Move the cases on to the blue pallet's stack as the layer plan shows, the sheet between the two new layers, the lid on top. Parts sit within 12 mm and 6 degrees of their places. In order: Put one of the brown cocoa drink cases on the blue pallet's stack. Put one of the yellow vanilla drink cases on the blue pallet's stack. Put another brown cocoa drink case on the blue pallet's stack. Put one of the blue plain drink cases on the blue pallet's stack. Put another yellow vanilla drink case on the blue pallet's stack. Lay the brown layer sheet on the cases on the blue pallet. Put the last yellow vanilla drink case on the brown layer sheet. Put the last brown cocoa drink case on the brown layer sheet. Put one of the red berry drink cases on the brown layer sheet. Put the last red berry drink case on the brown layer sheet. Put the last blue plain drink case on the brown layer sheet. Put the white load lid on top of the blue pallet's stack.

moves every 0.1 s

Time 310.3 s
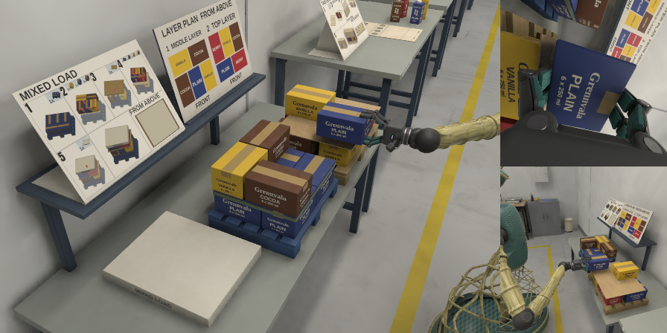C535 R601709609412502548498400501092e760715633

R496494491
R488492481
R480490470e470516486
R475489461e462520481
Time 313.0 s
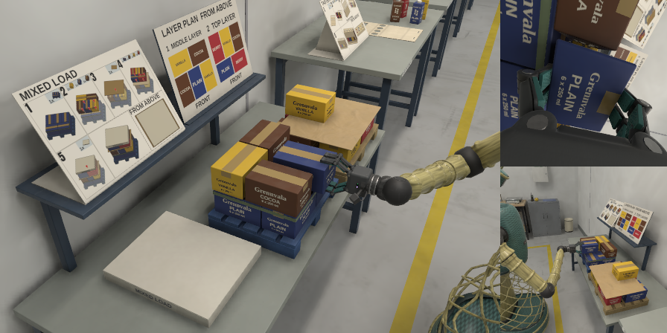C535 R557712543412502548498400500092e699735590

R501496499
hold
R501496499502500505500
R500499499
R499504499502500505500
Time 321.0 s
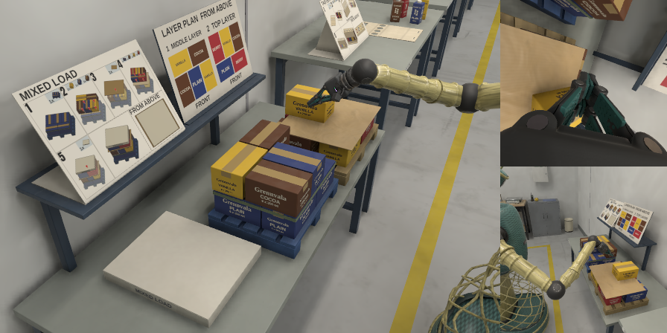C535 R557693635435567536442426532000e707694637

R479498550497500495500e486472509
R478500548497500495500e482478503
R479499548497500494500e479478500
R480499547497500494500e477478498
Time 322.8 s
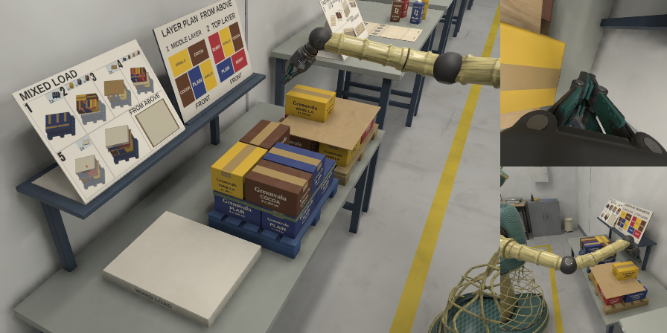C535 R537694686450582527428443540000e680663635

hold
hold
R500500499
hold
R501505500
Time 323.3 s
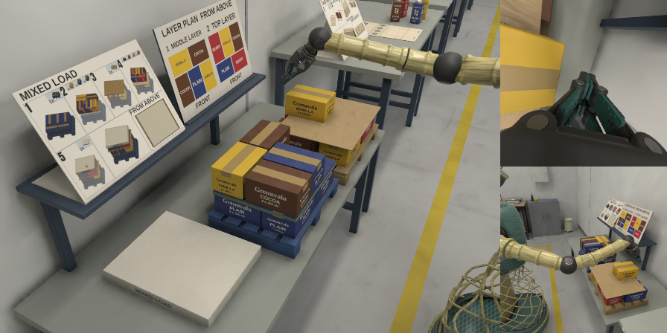C535 R537694685450582527428443540000e679663635

R502512501501501501500
R502518501
R500519500
R501517499
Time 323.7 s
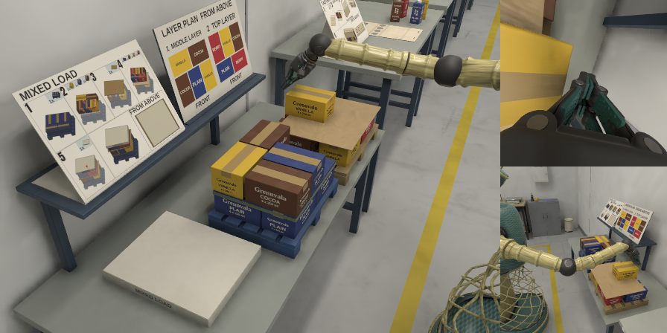C535 R537700686450582529429442540000e681666634

R503513497
R511508494
R520503490
R530502485e534518516
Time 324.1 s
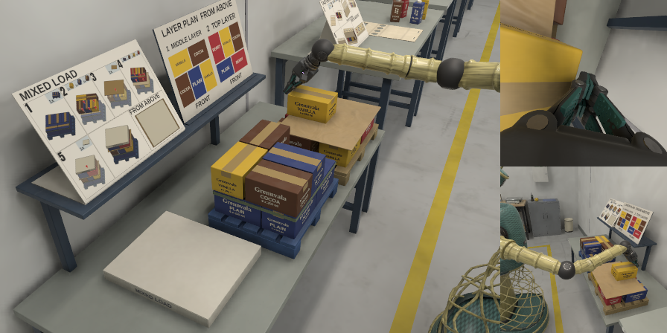C535 R541704683449581529429442540000e686669637

R536502481e539520517
R539502479e542517517
R540503478e541515515
R541503477e541514513
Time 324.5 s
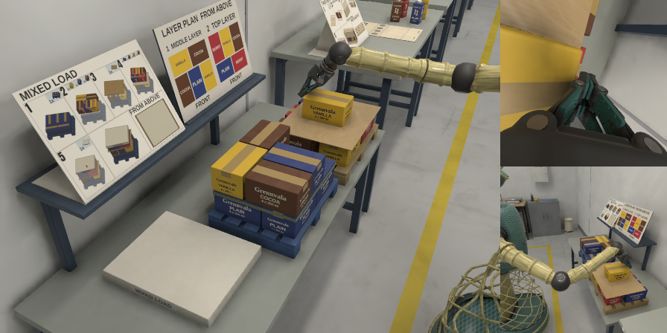C535 R557704674449581529429441540000e704677644

R540504477e540511512
R539503478e538510510
R539502478e537508509
R535502481e533507507
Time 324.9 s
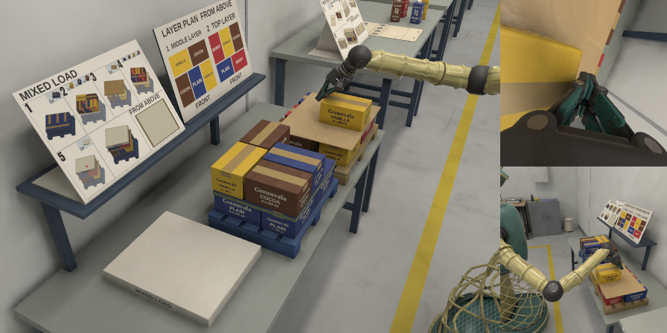C535 R573704665449581529429441540000e720681649

R526502486e525504505
R516503491e515502503
Re507502501
R503503499
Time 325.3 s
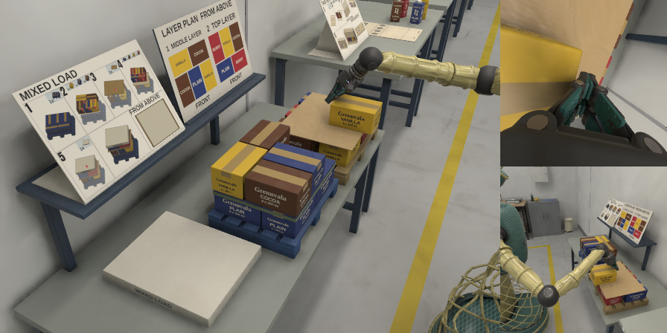C535 R580704661449581529429441540000e727682650

R502503499
hold
R502499500
R501492500
R503483499
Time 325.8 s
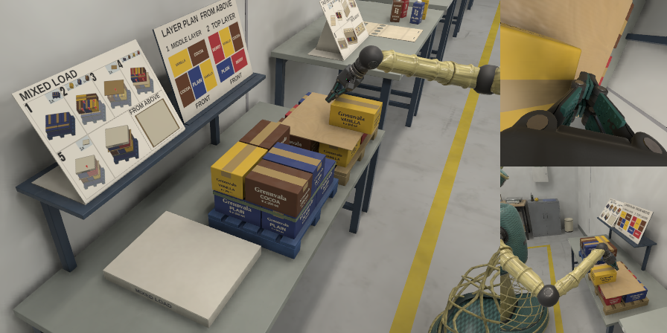C535 R581702661450581529429442540000e727681650

R507474497e502493503
R515473492500500501500
R525474486501500502500
R533476482503500505540
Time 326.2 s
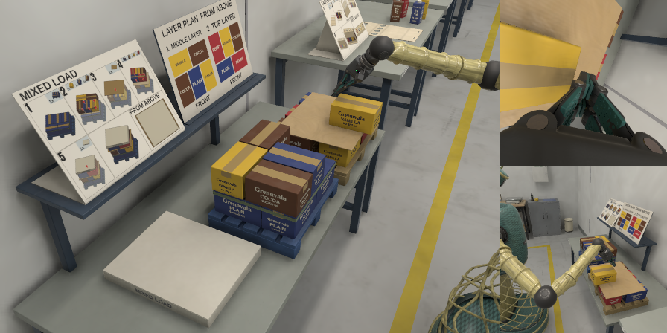C535 R589690657448580530430440539000e732678652

R538479481504500508540e542501506
R541484479506500510540e552496507
R543489477507500512540e558490507
R544494476508500514540e561496502
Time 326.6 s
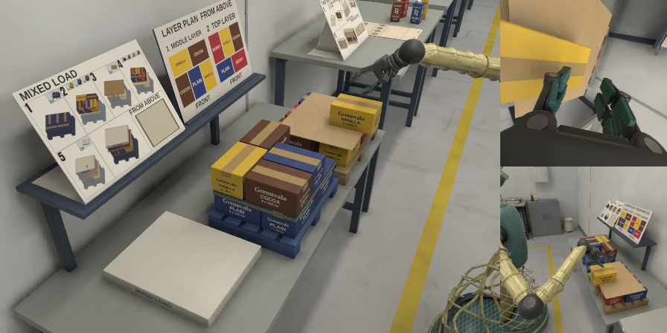C535 R607684648436567537442426533065e753675655

R543500476508499515540e561507495
R538506479508499516534e557512490
R533512481508500516500e551516486
R528518483509500517500
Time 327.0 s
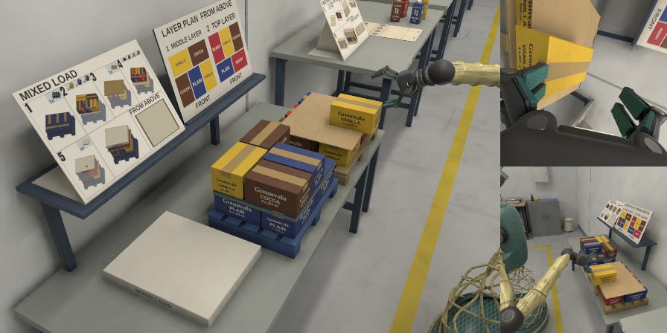C535 R622687639423545544461411522112e777680652

R522522485509500517500
R516529489509500516500
R509536493509499516500e525522482
R504542495509499516500
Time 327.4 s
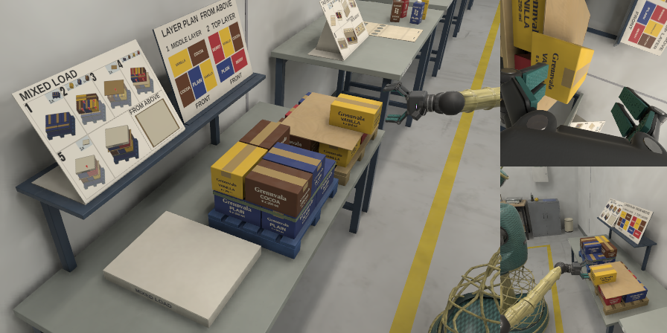C535 R628700635415520548483402510112e791689644

R502545496509500516500
R502541497507500513500
R501530499505499509500
R500518500503500505500e504518486
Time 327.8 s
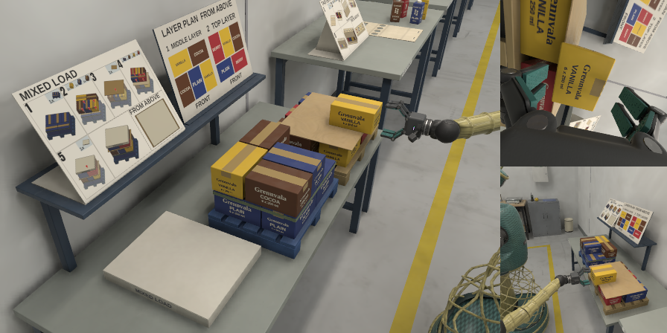C535 R629715635413501549499400501112e796702634

hold
R500503499
hold
hold
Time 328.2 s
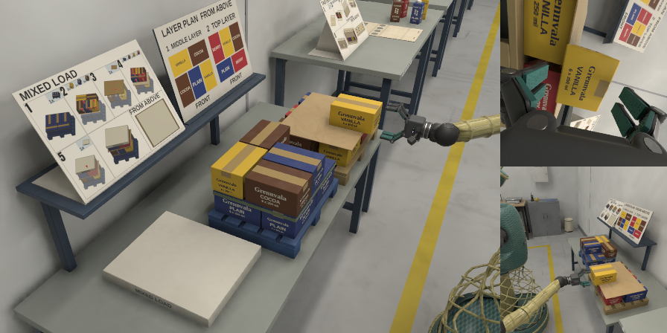C535 R629716634413500549500400500112e796705632

hold
R499499500
R499499501
R500499501
hold
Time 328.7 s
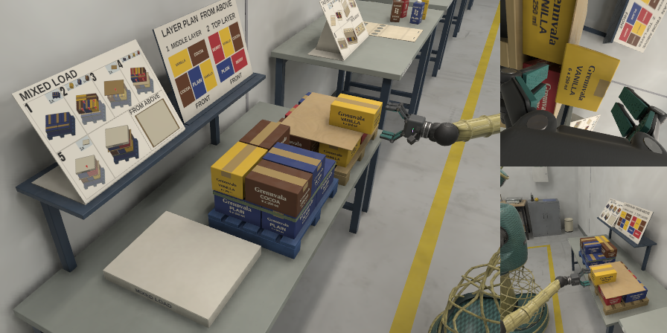C535 R629716635413500549500400500112e796705632

hold
hold
R495500502
R489499505
R482499509
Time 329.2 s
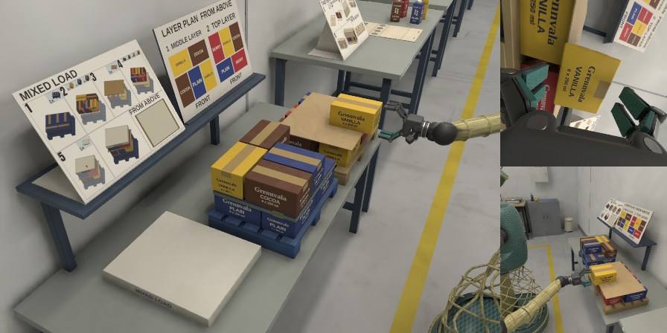C535 R627716636413500549500400500112e794705633

R479498511500499500500
R482499510e486505501
R488500507
R494500503
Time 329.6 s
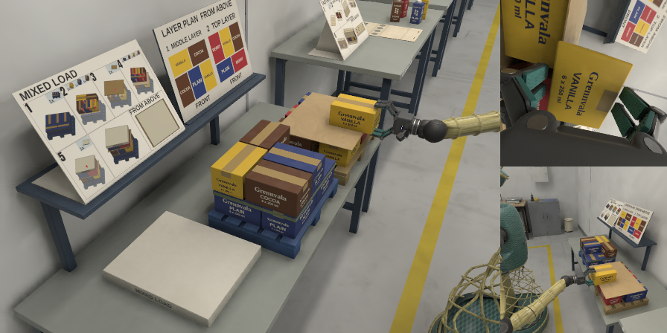C535 R620715640412500548500400500112e788707634

hold
hold
R500500500500500500460
R500500500500500500460
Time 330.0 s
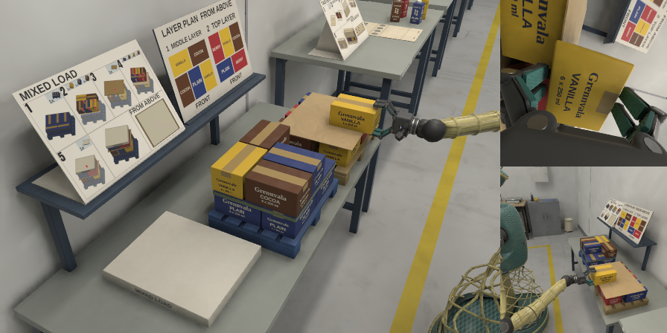C535 R619715640412500548500400500111e788707634

R500500500501500500460
R500500499501500500469
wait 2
R500498499
R500495499
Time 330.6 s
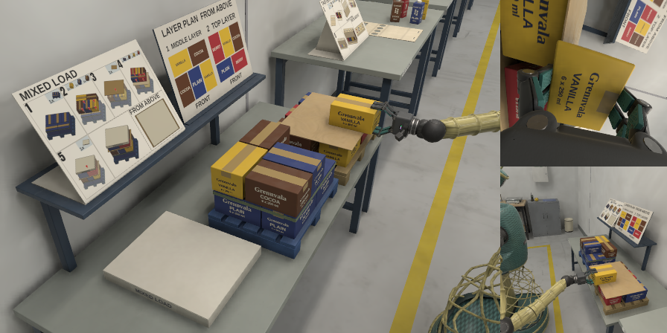C535 R619716640412500548500400500092e788707634

R500491499
R501484499
R501478498
R500478499
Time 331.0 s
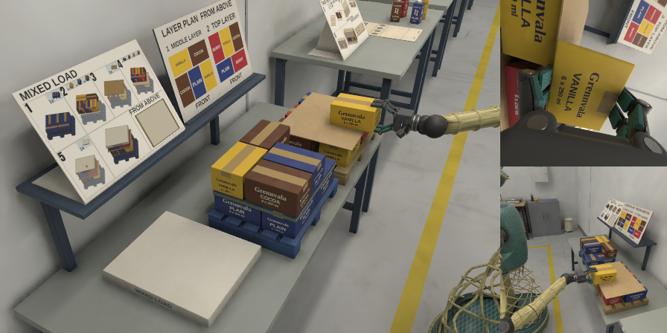C535 R619712640413505548495400502092e787703637

R499479499
R500487499
R500491499
hold
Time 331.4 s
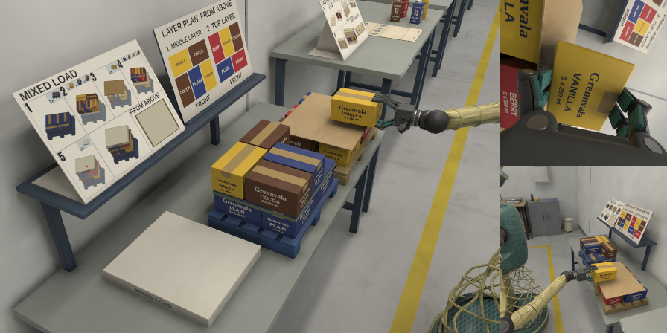C535 R619708640412504548497400501092e787701638

R500495499502500504500
R499495498
R496495494e497513492
R492496487
R484496476
